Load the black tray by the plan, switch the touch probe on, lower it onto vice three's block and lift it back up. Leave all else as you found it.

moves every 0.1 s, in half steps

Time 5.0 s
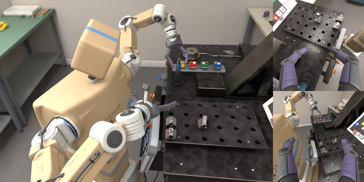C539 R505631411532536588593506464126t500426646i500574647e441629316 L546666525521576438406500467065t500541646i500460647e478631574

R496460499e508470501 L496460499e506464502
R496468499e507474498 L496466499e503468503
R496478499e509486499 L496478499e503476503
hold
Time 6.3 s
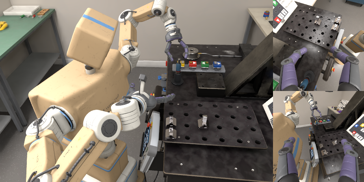C539 R502624413533536587592506462126t500426646i500574647e438624320 L545659528520576438405500469065t500541646i500460647e477624579

B471520484
B466523481
B461526478
B456530475
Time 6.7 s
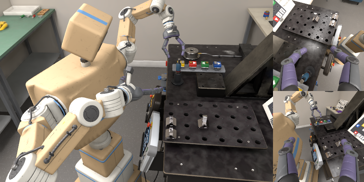C539 R493624425538536585590506457126t500426646i500574647e423624335 L542659537517576437403500474065t500541646i500460647e477624591

B452533472
B448535470
B447536470
B446537470
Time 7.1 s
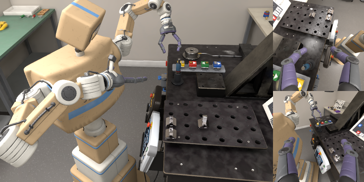C539 R479624443545537582586506450126t500426646i500574647e403624359 L537659551512576436402500482065t500541646i500460647e478624610

B445538469
B444538468
B446537469
B448535470
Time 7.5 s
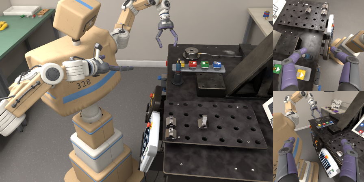C539 R467624465552537577582506442126t500426646i500574647e383624388 L534659567506576435400500491065t500541646i500460647e480624631

B450534471
B452533473
B455530475
B460527477
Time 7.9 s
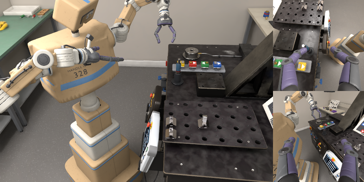C539 R458624484558537573577506436126t500426646i500574647e368624414 L533659580501576435400500499065t500541646i500460647e484624649

B466523480
B470520483
B476516486
B482513490
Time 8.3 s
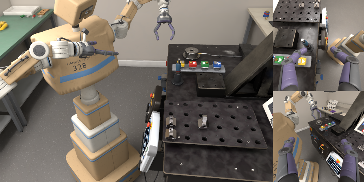C539 R452624497561537570573506432126t500426646i500574647e359624431 L532659589497576435400500504065t500541646i500460647e487624660

B488508494
R499498497 B494504497
B499508499
B500520499
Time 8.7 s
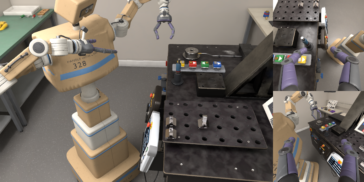C539 R451624500562536569573506431126t500426646i500574647e358624436 L532659591497576435400500505065t500541646i500460647e489624663

B499534498
B499543497
B499549497
B499547498
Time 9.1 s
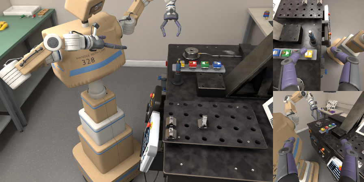C539 R464624511563537569572506431126t500426646i500574647e370624448 L546659602496576435400500506065t500541646i500460647e502624673

B499540498
B499528498
hold
hold
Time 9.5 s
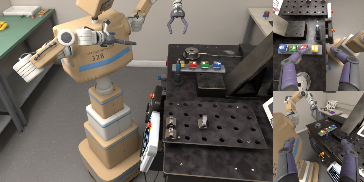C539 R473624519563537568572506431126t500426646i500574647e377624456 L555660609496576435400500506065t500541646i500460647e511624681

hold
hold
hold
R500498504 L505516498504500500500e503494497
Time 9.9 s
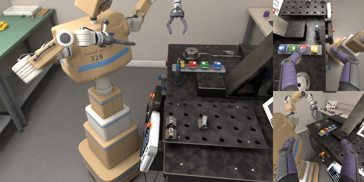C539 R472624518563537569572506431126t500426646i500574647e378624456 L554659609496576435400500506065t500541646i500460647e511624681

L505534487509502499500e509490495
L508558475513504499500e523496492
L512574470516504498500e540508486
L518590466518504498500
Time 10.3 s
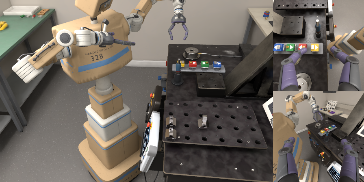C539 R472624518563536568572506431126t500426646i500574647e377624456 L557671604495581442400500509066t500541646i500459647e516624678

L520594467520504497500
L517590468520504497500
L512576470519502497500
L509560478514502497500
